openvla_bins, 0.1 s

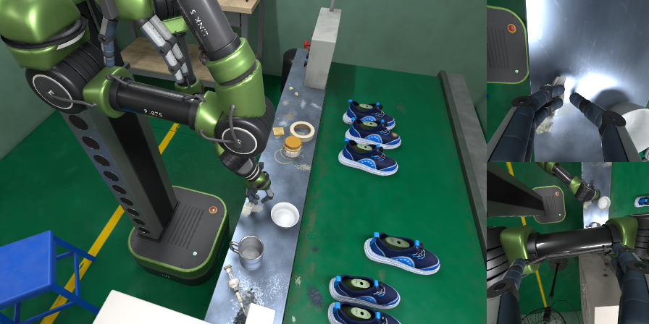R -182 -176 518, 1 64 77, 96 21 -19, 126, tips 0 -75 146, 12 74 147, -12 74 147. L 63 142 1069, 12 66 74, 95 14 -28, 8, tips 0 11 145, 12 -13 148, -12 -14 148. Camera 1680, -1 -64 -77

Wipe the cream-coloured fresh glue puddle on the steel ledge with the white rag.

128 128 128 128 128 128 255 128 128 128 128 128 128 128 128 128 128 129 127 128 128 128 15 128 128 128 128 129 128 128 129 128
